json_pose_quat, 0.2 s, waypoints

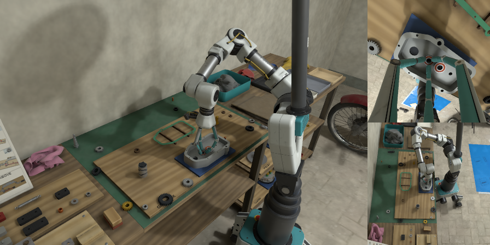R 380 114 57, 0 0 -100, -17 -99 0, 18, tips 0 -16 200, 13 8 200, -13 8 200. Base. Camera -42 1008 872, 42 -71 -56, -85 -53 3
{"arm": {"position": [0.380, 0.114, 0.057], "rotation": [0.000, 0.996, -0.086, 0.000], "gripper": 0.018, "thumb": [0.000, -0.016, 0.200], "index": [0.013, 0.008, 0.200], "middle": [-0.013, 0.008, 0.200]}, "base": [0.000, 0.000, 0.000]}

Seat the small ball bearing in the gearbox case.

{"arm": {"position": [0.380, 0.114, 0.054], "index": [0.014, 0.008, 0.200]}}
